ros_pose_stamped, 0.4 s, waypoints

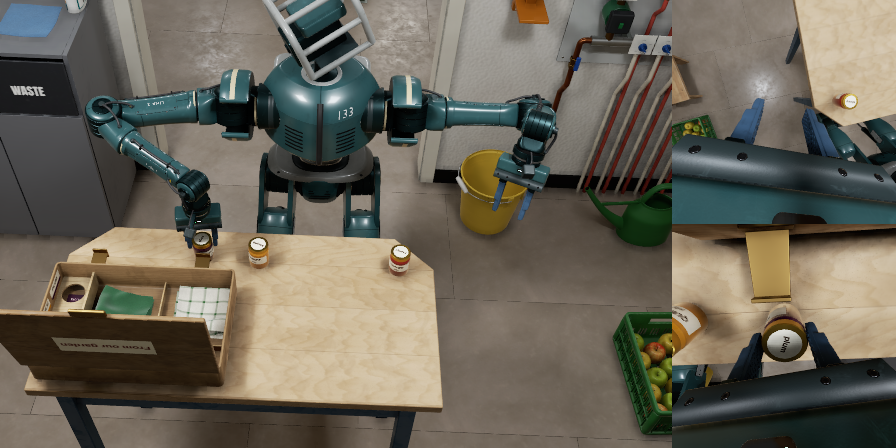R 299 -293 62, -1 0 -100, 17 -99 0, 53. L 369 441 301, 34 -16 -93, -43 -90 0, 50. Base. Camera 1552 27 1586, -66 1 -75, -2 100 3
right_pose: {position: {x: 0.2985, y: -0.2931, z: 0.0624}, orientation: {x: -0.996, y: -0.084, z: 0.003, w: 0.001}}
right_gripper: {position: 0.0535}
left_pose: {position: {x: 0.3686, y: 0.4406, z: 0.3011}, orientation: {x: 0.957, y: -0.216, z: 0.189, w: 0.041}}
left_gripper: {position: 0.0499}
base: {forward: 0.0000, left: 0.0000, turn_left: 0.000}

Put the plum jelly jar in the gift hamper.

right_pose: {position: {x: 0.2990, y: -0.2932, z: 0.0669}, orientation: {x: -0.996, y: -0.084, z: 0.003, w: 0.001}}
right_gripper: {position: 0.0430}
left_pose: {position: {x: 0.3688, y: 0.4405, z: 0.3013}, orientation: {x: 0.957, y: -0.216, z: 0.189, w: 0.041}}
base: {forward: 0.0000, left: -0.0002, turn_left: 0.000}
